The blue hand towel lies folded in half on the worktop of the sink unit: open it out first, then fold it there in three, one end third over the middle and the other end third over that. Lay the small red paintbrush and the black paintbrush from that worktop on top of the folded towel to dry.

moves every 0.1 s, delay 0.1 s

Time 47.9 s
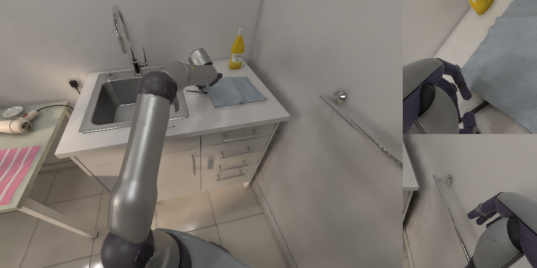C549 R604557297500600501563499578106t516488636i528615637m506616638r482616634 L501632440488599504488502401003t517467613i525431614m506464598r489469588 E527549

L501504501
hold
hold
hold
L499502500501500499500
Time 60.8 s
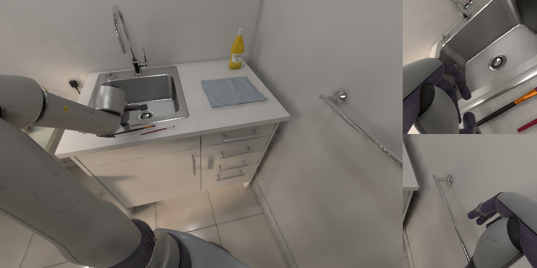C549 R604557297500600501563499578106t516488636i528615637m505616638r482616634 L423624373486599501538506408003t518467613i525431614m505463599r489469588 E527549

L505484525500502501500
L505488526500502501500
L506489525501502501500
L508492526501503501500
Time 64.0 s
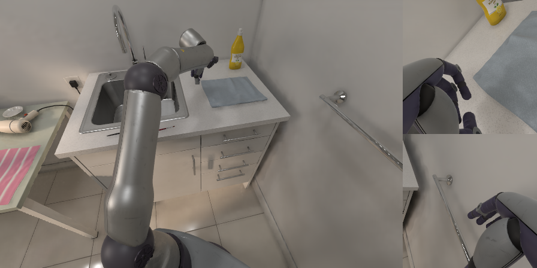C549 R604557297500600501563499578106t516488636i528615637m506616638r482616634 L498614435495600501490501401003t518467613i525431614m506463599r489469588 E527549

L531501500500506498500
L530502499499506498500
L532502499499506498500
L541504497500508497500
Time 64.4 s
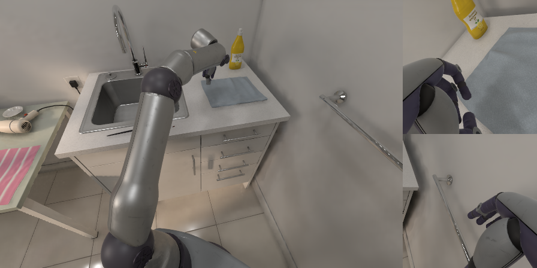C549 R604557297500600501563499578106t516488636i528615637m506616638r482616634 L512615435498600501481500402003t518467613i525431614m505463599r489469588 E527549

L548506495500509496500
L539506495500508497500
L527505496500506498500
L513502498
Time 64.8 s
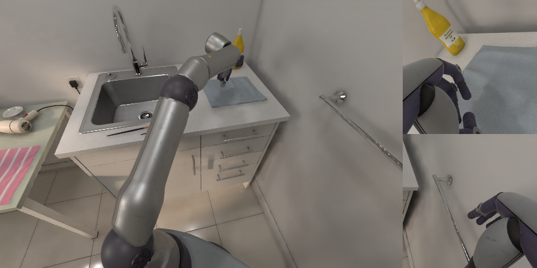C549 R604557297500600501563499578106t516488636i528615637m505616638r482616634 L530617433502600500469501405003t518467613i525431614m505463599r489469588 E527549

hold
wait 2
Lt500501502i500499504m500500501
Lt502507511i501490515m500493510r500498506
Lt503520521i502473524m500476527r499486525
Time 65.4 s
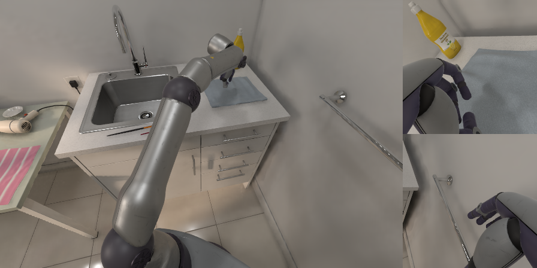C549 R604557297500600501563499578106t516488636i528615637m506616638r482616634 L532618433503600500468501405003t518467613i525431615m506463599r489469588 E527549

Lt497535521i503464520m500446537r497457543
Lt494535512i503469509m500437528r494425538
Lt500525502r494431520
Lt501511499i501490498m500473502
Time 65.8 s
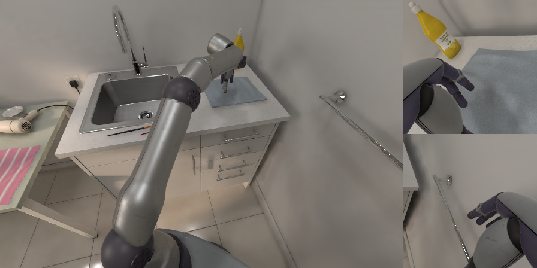C549 R604557297500600501563499578106t516488636i528615637m505616638r482616634 L532618433503600500468501405064t518494636i527399640m506427633r488444624 E527549

Lt501505498m500485499r498483498
Lt499502499
hold
hold
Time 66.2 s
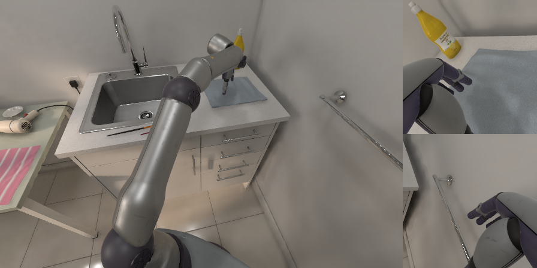C549 R604557297500600501563499578106t516488636i528615637m505616638r482616634 L532618433503600500468501405105t517511636i528385637m505386638r482385634 E527549

hold
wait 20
L501504503t500498501i500502501m500503500r500502500
L503509506
L505516510
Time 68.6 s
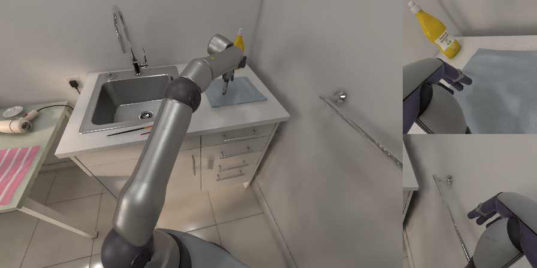C549 R604557297500600501563499578106t516488636i528615637m506616638r482616634 L532619434503600500468501405105t517511636i528386638m506386638r482386634 E527549

L506519513
L505517512499501500500
L503511508
L502506504
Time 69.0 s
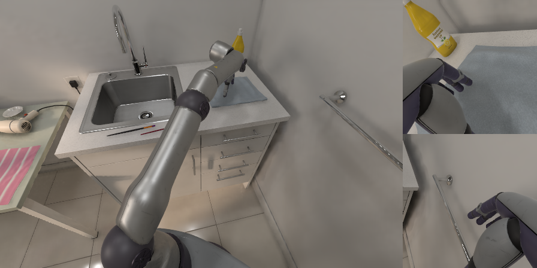C549 R604557297500600501563499578106t516488636i528615637m505616638r482616634 L534626438503600499467500406105t517510636i528387638m506387638r483387634 E527549

hold
hold
hold
L500501500
L500503500
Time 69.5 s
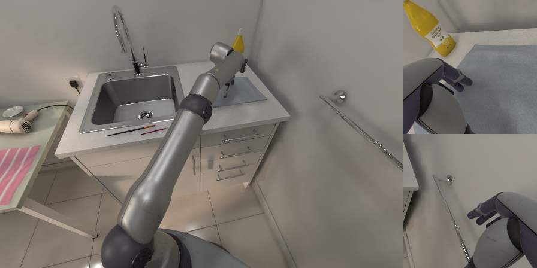C549 R604557297500600501563499578106t516488636i528615637m506616638r482616634 L535627439503600499467500406105t517510636i528387638m505387638r483387634 E527549

L500504500
L500505500501500500500
L500505501
L500505501
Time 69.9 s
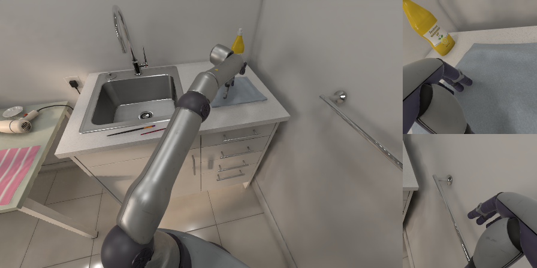C549 R604557297500600501563499578106t516488636i528615637m506616638r482616634 L535629439503600500467501406105t517510636i528387638m505387638r483387634 E527549

L500505500
L499505500
L500505500
L500505500
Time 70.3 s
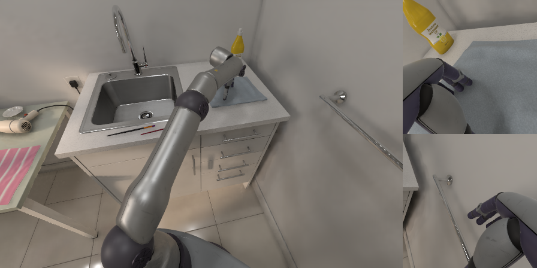C549 R604557297500600501563499578106t516488636i528615637m505616638r482616634 L535631439503600500467501406105t517510636i528387638m506387638r483387634 E527549

L500504500
L500500500
hold
hold
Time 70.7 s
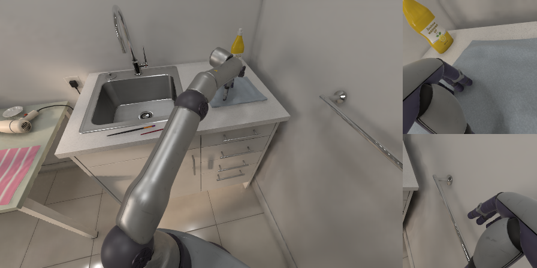C549 R604557297500600501563499578106t516488636i528615637m505616638r482616634 L535631439503600500467501406105t517510636i528387638m506387638r483387634 E527549

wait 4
L500502501
L500503501t500499500
L500504500
L500505500
hold
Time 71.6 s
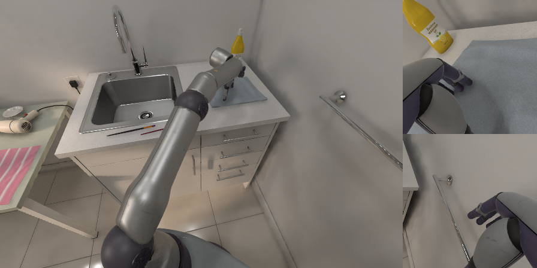C549 R604557297500600501563499578106t516488636i528615637m506616638r482616634 L535631439503600500467501406105t517511636i528387638m505387637r483387634 E527549

hold
L500506500500499500500t500498500m500500501
L500506499500497500500
L499506498500495500500
L498506495500492500500t501498500
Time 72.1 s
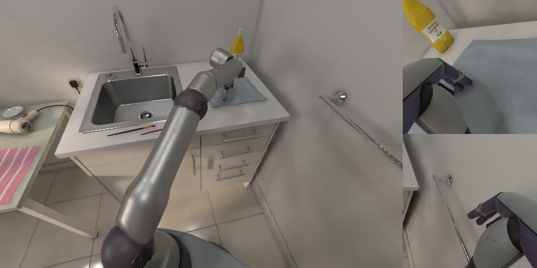C548 R604557297500600501563499578106t516488636i528615637m505616638r482616634 L535632439503600500469501405105t516510636i528387638m505386638r483387634 E527549

L497507493500489500500t502496501m500502501
L497507491499488500500m500503500
L497507491499487499500t503497501
L497507490500486499500m500504500
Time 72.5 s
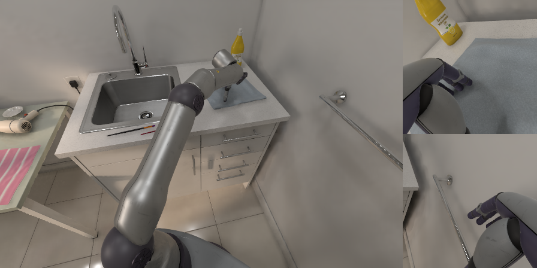C548 R604557297500600501563499578106t516488636i528615637m505616638r482616634 L533631437503600501481502402105t515507636i528387638m506385638r483387634 E527549

L497507490500487500500t503499500
L498507491500487500500t503500500
L497507491500486500500t503501500
L497507491500486501500t503501500
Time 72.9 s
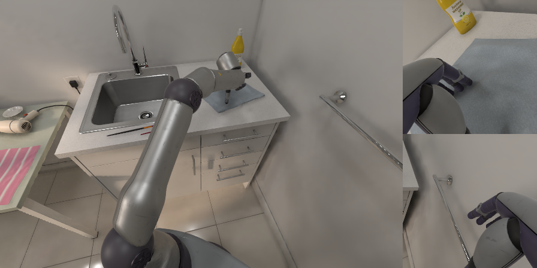C548 R604557297500600501563499578106t516488636i528615637m505616638r482616634 L532631432504600502503501400101t516505636i528387638m506387638r483387634 E527549

L497507491500486501500
L497507491500487500500
L496507490500487500500
L494507490500486500500
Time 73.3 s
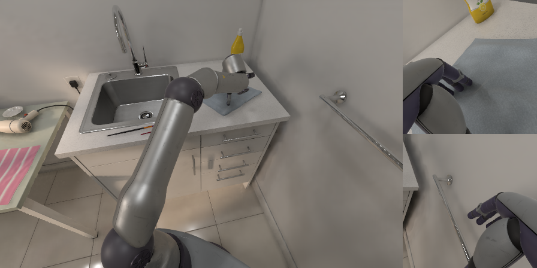C548 R604557297500600501563499578106t516488636i528615637m505616638r482616634 L530631429504600503522502403102t518505636i528387638m505387638r483387634 E527549

L494507490499486501500
L494507490499487501500m500502501
L494507489500487501500t499500500
L492507489500486501500m500503501
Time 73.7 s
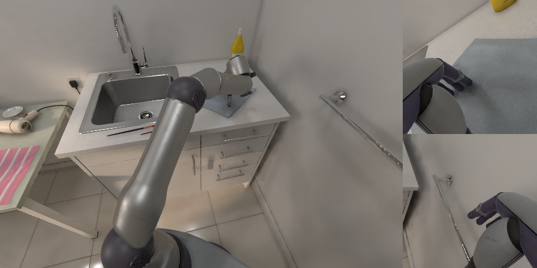C548 R604557297500600501563499578106t516488636i528615637m505616638r482616634 L528631425503600503541502409102t519505636i528387638m505387637r483387634 E527549

L493507489499486500500t498500500
L493507490499487500500t497500500
L493507489499487501500
L493507489499486501500t497500500m500502501
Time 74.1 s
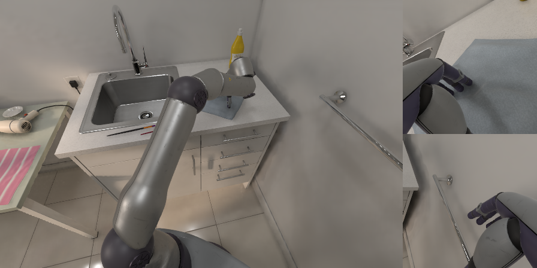C548 R604557297500600501563499578106t516488636i528615637m506616638r482616634 L524631421503600504558502419101t519505636i528387638m505387638r483387634 E527549

L493507490499487500500
L491507490499487500500t497499500
L490507490499486501500t497499500
L489507490498486500500
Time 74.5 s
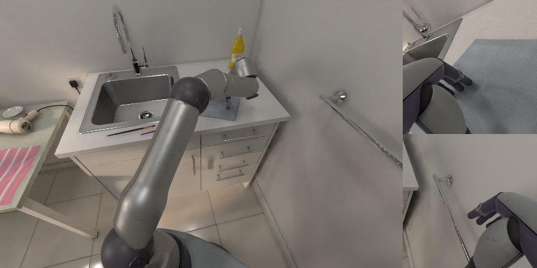C548 R604557297500600501563499578106t516488636i528615637m505616638r482616634 L521631417502600505573502432102t518506636i528387638m505387638r483387634 E527549

L488507490498487500500
L487507490499487500500
L488507490499486500500m500501500
L487507491498486500500
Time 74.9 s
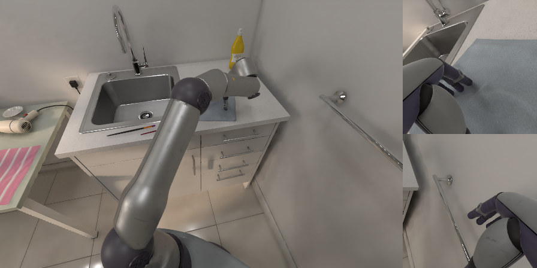C548 R604557297500600501563499578106t516488636i528615637m506616638r482616634 L516631413501600505585502447102t516506636i528387638m505387638r483387634 E527549

L489507492498488500500
L491507494499491500500
L494507495499494500500
hold
